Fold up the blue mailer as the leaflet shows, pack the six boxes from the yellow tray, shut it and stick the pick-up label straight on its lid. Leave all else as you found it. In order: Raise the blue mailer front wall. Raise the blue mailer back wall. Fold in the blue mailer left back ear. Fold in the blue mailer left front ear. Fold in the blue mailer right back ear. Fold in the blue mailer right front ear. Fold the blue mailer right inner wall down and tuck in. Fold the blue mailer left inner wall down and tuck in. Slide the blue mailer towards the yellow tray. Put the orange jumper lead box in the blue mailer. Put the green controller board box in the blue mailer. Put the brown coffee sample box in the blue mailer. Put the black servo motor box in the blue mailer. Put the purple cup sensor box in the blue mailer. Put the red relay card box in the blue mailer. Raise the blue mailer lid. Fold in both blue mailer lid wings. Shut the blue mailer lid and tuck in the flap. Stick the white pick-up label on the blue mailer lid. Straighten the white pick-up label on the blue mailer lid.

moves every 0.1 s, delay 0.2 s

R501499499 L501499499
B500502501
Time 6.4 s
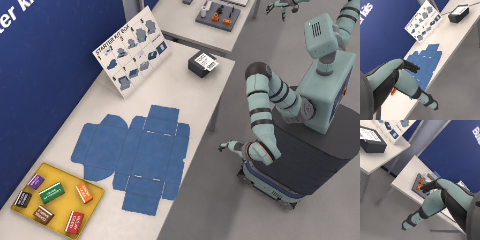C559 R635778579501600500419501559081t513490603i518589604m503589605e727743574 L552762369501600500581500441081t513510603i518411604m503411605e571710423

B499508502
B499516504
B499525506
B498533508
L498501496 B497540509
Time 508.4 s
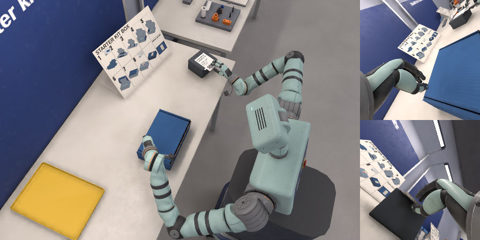C559 R549816523435538566474408528017t513525604i518555605m504555605e640772495 L467799398492595529534530411009t512471605i517450605m504450605e498811313

R500497499t500499500
hold
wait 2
Rt500505500i500494500m500494500
hold
Rt500505500i500494500m500494500
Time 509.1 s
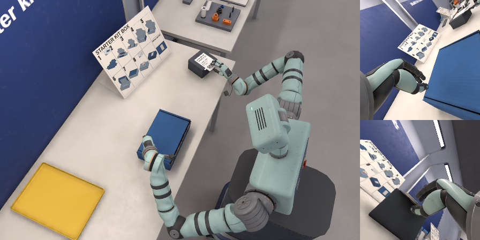C559 R549816523435538566474408528021t513522604i518557606m504556606e640772495 L467799398492595529534530411009t512471605i517450605m504450605e498811313

Rt500505500i500493500m500494500
Rt500504500i500494500m500494500
Rt500504500i500493500m500494500
Rt500505500i500494499m500494499
Rt500505500
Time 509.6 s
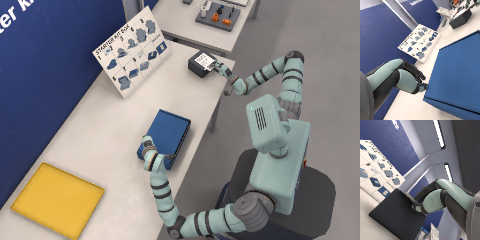C559 R549816523435538566474408528004t513530605i518547606m504547606e640772495 L467799398492595529534530411009t512471605i517450605m504450605e498811313

Rt500502500m500499499
R501498499t501507497i499494498m500497498
Rt501512495i499490496m500495497
Rt502516493i499487495m500494497
Ri499488495
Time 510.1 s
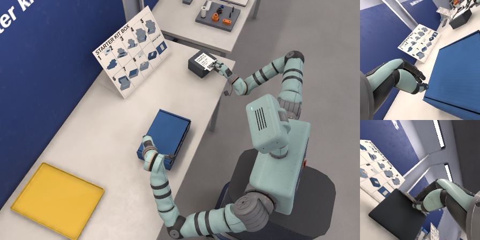C559 R549816523435538566474408528000t513532605i518544606m503544605e640772495 L467799398492595529534530411009t512471605i517450605m504450605e498811313

R501497499m501494497
R500496498t501515494
R500495498
R500493499m500495498
R500491499
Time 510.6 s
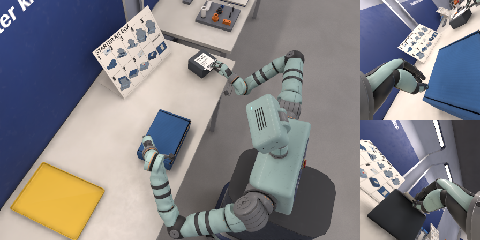C559 R549815523435538566474408528000t513533604i519542605m504543605e640772495 L467799398492595529534530411009t512471605i517450605m504450605e498811313

R500490500
R500489500
R500489500
R500489500
R499490500
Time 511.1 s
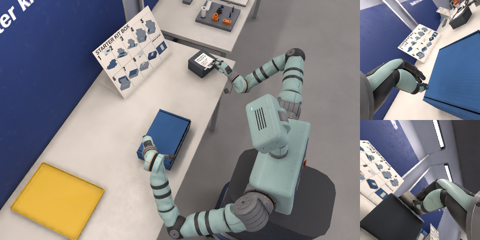C559 R548811523435538566474408528000t513534604i519542605m503542605e639768495 L467799398492595529534530411009t512471605i517450605m504450605e498811313

R500492500
hold
hold
R500498499
hold
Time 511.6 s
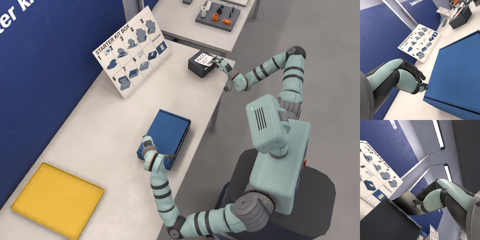C559 R548808524435538566474408528000t513534604i519541605m503543605e639764495 L467799398492595529534530411009t512471605i517450605m504450605e498811313

R501496499
R501494499
R501492498
R500490498
R500489498
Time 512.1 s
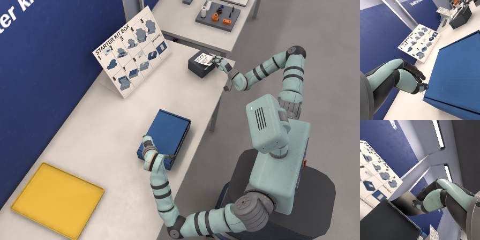C559 R547807524435538566474408528000t513534604i519541605m503543605e639763495 L467799398492595529534530411009t512471605i517450605m504450605e498811313

R501487498
R501486497501499501500
R501487496
R500488496501499501500
R500488497
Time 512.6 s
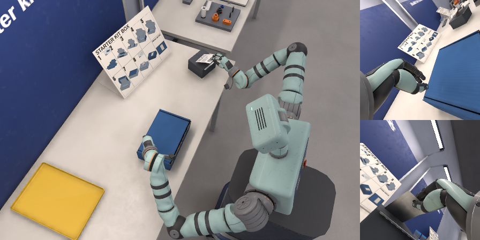C559 R547801523434538565474407527000t513534604i519541605m503543605e638757494 L467799398492595529534530411009t512471605i517450605m504450605e498811313

R501490498500499500500
R501492498500499500500
R501494498
hold
hold
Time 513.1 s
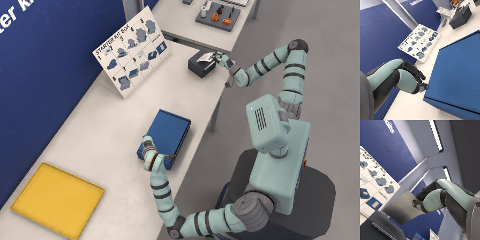C559 R547797522433537565474407526000t513534604i519541605m503543605e637751492 L467799398492595529534530411009t512471605i517450605m504450605e498811313

hold
R498497494501499500500
R494497487t502514494i498489495m501494496
R490497481500498500500
R486497477500497500500
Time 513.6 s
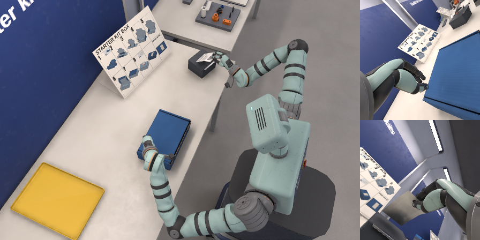C559 R546797521433537564474407525000t513534604i519541605m503543605e637751492 L467799398492595529534530411009t512471605i517450605m504450605e498811313

R485497474500497500500i494489495m500494497
R485496473500497500500e497523506
R485496473500497500500
R484496473500496500500
R484497473499496500500
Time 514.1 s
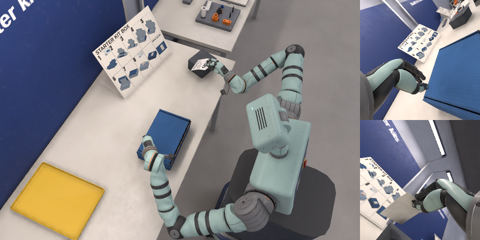C559 R538796508430537561472407524000t513533604i522539605m504543605e637762495 L467799398492595530534530411009t512471605i517450605m504450605e498811313

R484496473500497500500
R484496473500497500500
R484496472500496500500
R485496472500496500500t503516494m500493496
R485496473500497500500
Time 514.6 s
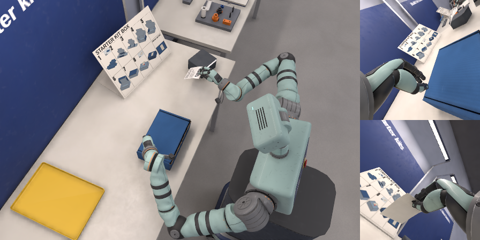C559 R528795493427538557471407524000t513533604i521539604m504543605e632777497 L467799398492595529534530411009t512471605i517450605m504450605e499811313

R485496472500497500500e476523499
R485497471500497500500
R485498471500497500500
R485497472500497500500e473520494
R486498472500497500500
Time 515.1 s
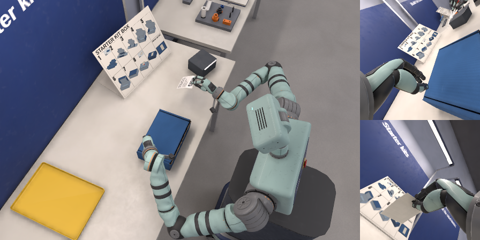C559 R519794478424538553469407522000t513532604i521539604m503543605e620792496 L467799398492595529534530411009t512471605i517450605m504450605e499811313

R487499471500497500500
R488500471500497500500
R488500471500497501500t504516493m501493496e473516489
R488500471500497501500
R489500471
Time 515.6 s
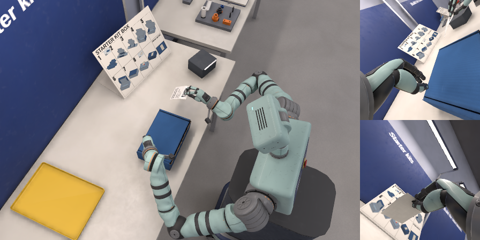C559 R510794462422538550468407521000t513532604i521539604m503543605e605804491 L467799398492595529534530411009t512471605i517450605m504450605e499811313

R489499472500498500500e475512485
R490500471500497500500
R490500470
R488501470500498500500e475510482 L501499499
R487500471500497501500
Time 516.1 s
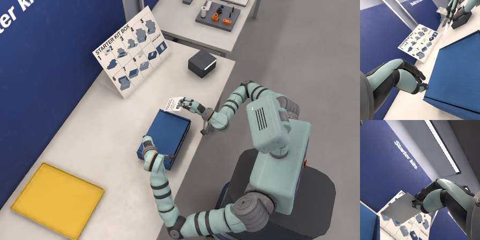C559 R504795446420537547468407519000t514532604i521539604m504543605e591812483 L467799398492595529534530411009t512471605i517450605m504450605e499811313

R488500471500497501500
R489500470500498500500t505517494m500494497
R489500471500498500500e478503480
R490501473501497500500
R492500476
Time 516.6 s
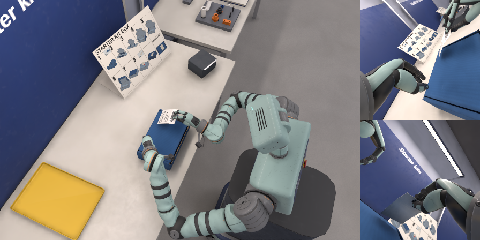C559 R496796430418537544468407518000t514532604i521539604m503543605e578818471 L467799398492595529534530411009t512471605i517450605m504450605e499811313

R495500483500498500500
R497500489
R499499494
hold
hold
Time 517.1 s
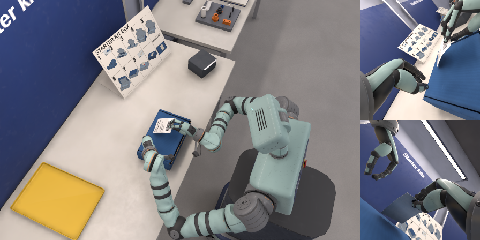C559 R492797420417537542467407517000t514533604i521539604m503543605e570819463 L467799398492595530534530411009t512471605i517450605m504450605e499811313

hold
hold
hold
R501499501
R501499502
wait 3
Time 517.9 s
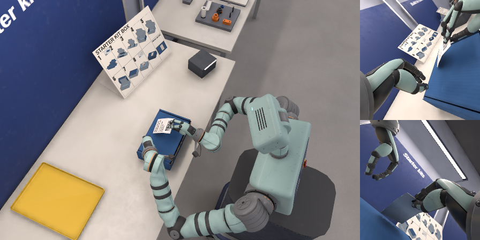C559 R492797420417537542467407516000t514533604i521539604m503543605e570819463 L467799398492595530534530411009t512471605i517450605m504450605e499811313

R501500499497502501500
R501501499495504502500
R500500499495505503500
R499501499494505503500t505518492m501493496e497506488
R500501499494505502500
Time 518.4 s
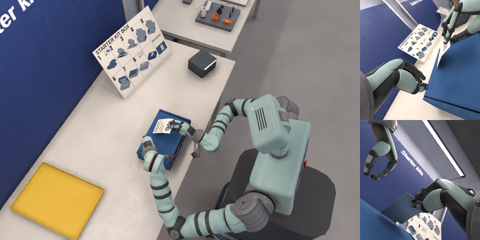C559 R492798420418537543470407522000t514532604i521539604m503543605e570821461 L467799398492595530534530411009t512471605i517450605m504450605e499811313

R501500499495504502500
R501499499497502502500
R501499500499501501500
hold
hold
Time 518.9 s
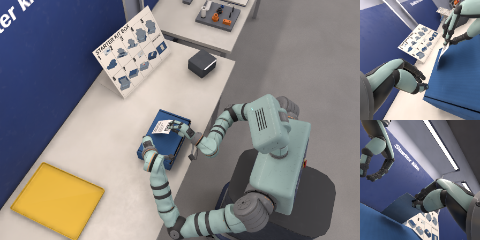C559 R491799419419538545475408532000t514533604i522539604m503542605e570825455 L467799398492595530534530411009t512471605i517450605m504450605e499811313

R501500501500498500500
R502501502500497500500
R502502502500498500500
R502503500
R504505499
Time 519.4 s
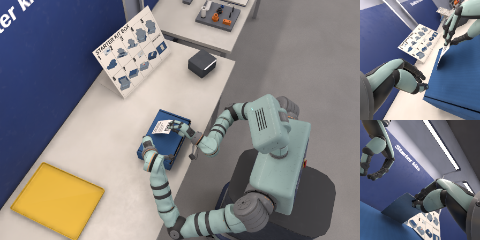C559 R491800420418538544475408531000t514533604i522539604m503542605e570824456 L467799398492595530534530411009t512471605i517450605m504450605e499811313

R506506498
R507507498
R507508498
R507508498
R505508498
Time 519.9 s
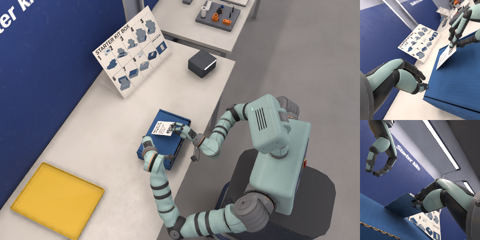C559 R493803419418538543474408531000t514533604i522539604m503542605e573826456 L467799398492595530534530411009t512471605i517450605m504450605e499811313

R504508498
R504507499e501500502
R503505499
R501503500
R501502500
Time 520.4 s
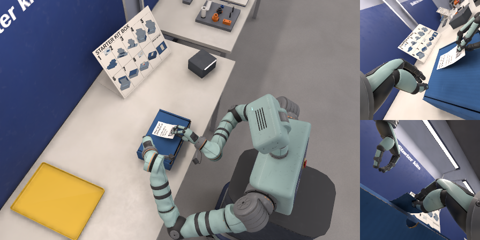C559 R495808418418538543475408531000t514533604i522539604m503542605e575828456 L467799398492595530534530411009t512471605i517450605m504450605e499811313

hold
hold
R501498500
hold
L502499504499502500500
L503500508497506500500
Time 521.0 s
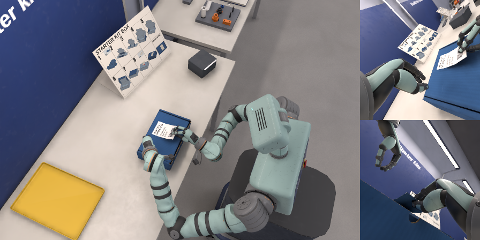C559 R495810418418538543474408531000t514533604i522539604m503542605e576829456 L467799398492595530534530411009t512471605i517450605m504450605e499811313

L504500511496509501500
L504501514496510501500
L505502516496512500500
L505502516496513500500
L505502516496512501500
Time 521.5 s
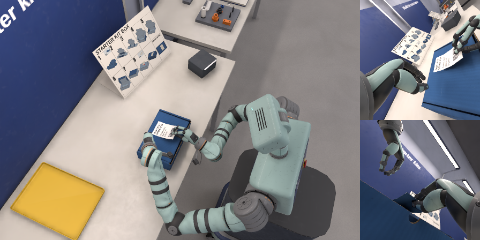C559 R495810418418538543475408531000t514533604i522539604m503542605e576829456 L468800402495597525523526406009t512471605i517450605m504450605e497808317

L505501516496512501500
Rm501494497 L505501516495513501500
L505502516495513501500
L506502517496512501500
Rm499495497 L506502516496512501500
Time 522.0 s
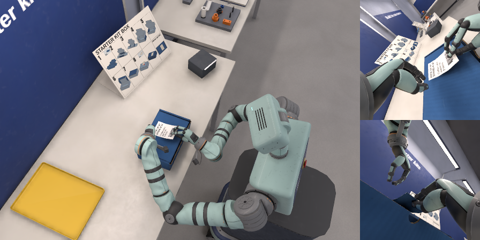C559 R495810418418538543475408531000t514533604i522539604m504542605e576829456 L470802411499599517498517401009t512471605i517450605m504450605e495802327

L506502515495513500500
L505502515495513500500
Rm501494497 L505503515495512501500
L506504515496511501500
L506507513497509501500
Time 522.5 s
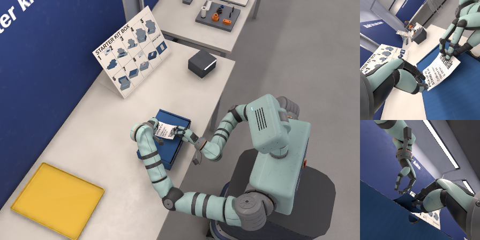C559 R495810418418538543475408531000t514533604i522539605m503543605e576829456 L473804420502600508474508404009t512471605i517450605m504450605e494795338

L504511510498506501500
L503510507
L502507504
L501505501
L501503499
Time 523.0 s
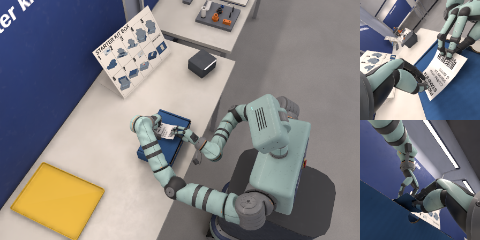C559 R495810418418538543475409531000t515533604i522539605m505543605e576829456 L475810426502600502460503408009t512471605i517450605m504450605e497792347

L501502499
L501502499
L501503499
L501504499t501500500
hold
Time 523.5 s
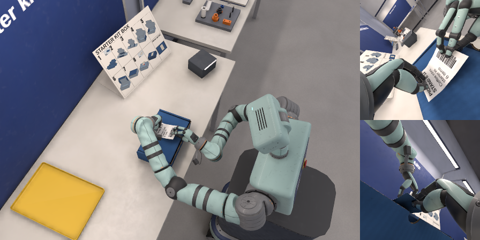C559 R495810418418538543475408531000t515533604i522539605m505543605e576828456 L475811427501600502460503408008t512471604i517450605m504450605e497793347

L500504500
Lt502501500
hold
Rt503514495i495491496m499496498
R500497500t501505498i498497499m500499499 Lt501501501
R500496500t500499500i500501500m500501500
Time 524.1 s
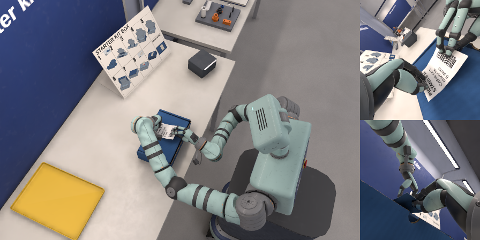C559 R495810418418538543475408531000t515533604i522539605m505543605e576829456 L475812427501600502460503408008t512471604i517450605m504450605e497793347

R501497500t500499500 Li501500500
R503497499t500498500i501502501m501502500
R505498498t501498500i501503501m501503500 Lt501502501m499500500
R508498497t500496499i502510501m500506500
R511497496t499495499i500512501m499506500
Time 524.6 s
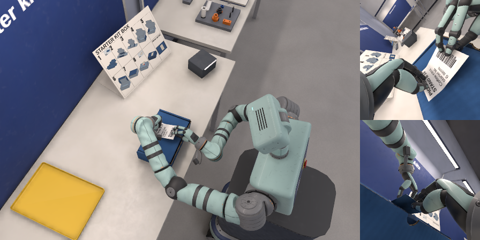C559 R496809418418538543475409531001t514529605i521539604m505544605e575828456 L475811427501600502460503408007t513470604i518450605m504450605e497793347

R512497495t498496499i499511500 Li499500500
R513498495t498497499i497507500m499503500 Lt497504501m501500500
R513498495t498500499
R512497495t498501499i498500500 Lt495505501
R510497495i498500500 Lt494506501
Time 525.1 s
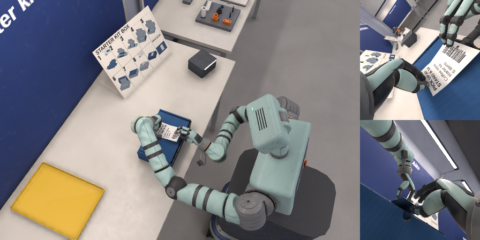C559 R501809416418538543475408531018t514521604i520552605m504551605e578830455 L475812427502600502460503408005t517468604i517450605m503450605e497793347

Rt498501500 Lt494505501
Lt494506501
Rt499501501
R500499500t500501501 Lt493506501
hold
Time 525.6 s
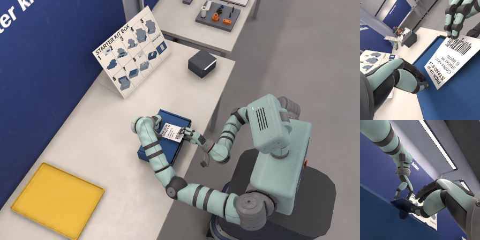C559 R504808415418538543475408531016t511523604i518552605m504552605e579832454 L475812427502600502460503408006t515469604i517450605m504450605e497793347

Rt501501500 Lt492507501
hold
R499500500t502501500
Lt492507500
Lt492508500
